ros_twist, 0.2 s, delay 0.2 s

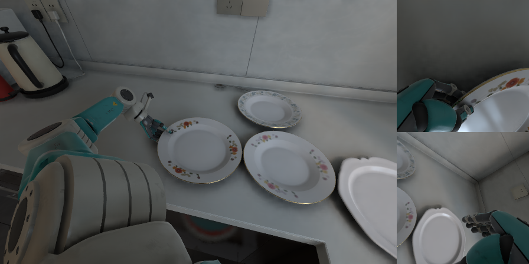R 395 46 290, 0 0 -100, 100 0 0, 63, tips 10 -8 81, 14 69 82, 3 70 83, -8 70 80, -19 69 68. L 208 422 33, 70 -70 -18, 13 -12 98, 0, tips 10 -33 80, 14 -41 82, 2 -43 82, -8 -43 80, -18 -42 72. Head 58 45. Camera 91 72 395, 37 60 -71, 85 -53 0

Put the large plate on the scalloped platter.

right_twist: {linear: {x: 0.000, y: 0.000, z: 0.000}, angular: {x: 0.00, y: 0.00, z: 0.00}}
right_gripper: {position: 0.063}
right_thumb: {thumb_x: 0.000, thumb_y: 0.000, thumb_z: 0.000}
right_index: {index_x: 0.000, index_y: 0.000, index_z: 0.000}
right_middle: {middle_x: 0.000, middle_y: 0.000, middle_z: 0.000}
right_ring: {ring_x: 0.000, ring_y: 0.000, ring_z: 0.000}
right_little: {little_x: 0.000, little_y: 0.000, little_z: 0.000}
left_twist: {linear: {x: -0.008, y: 0.005, z: 0.022}, angular: {x: -0.19, y: -0.18, z: 0.00}}
left_gripper: {position: 0.000}
left_thumb: {thumb_x: 0.000, thumb_y: 0.000, thumb_z: 0.000}
left_index: {index_x: 0.000, index_y: 0.000, index_z: 0.000}
left_middle: {middle_x: 0.000, middle_y: 0.000, middle_z: 0.000}
left_ring: {ring_x: 0.000, ring_y: 0.000, ring_z: 0.000}
left_little: {little_x: 0.000, little_y: 0.000, little_z: 0.000}
head: {pan: 0.00, tilt: 0.00}
